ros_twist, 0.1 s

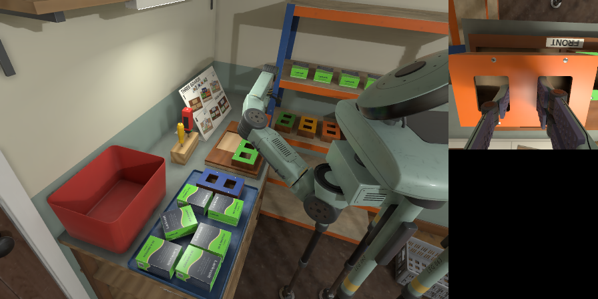R 374 -579 144, 5 2 -100, 31 95 3, 35. Base. Camera 588 548 788, -3 -80 -60, -100 -1 6

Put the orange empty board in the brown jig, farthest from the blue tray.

twist: {linear: {x: -0.010, y: -0.004, z: -0.160}, angular: {x: 0.00, y: 0.00, z: 0.00}}
gripper: {position: 0.000}
cmd_vel: {linear: {x: 0.000, y: 0.000}, angular: {z: 0.00}}
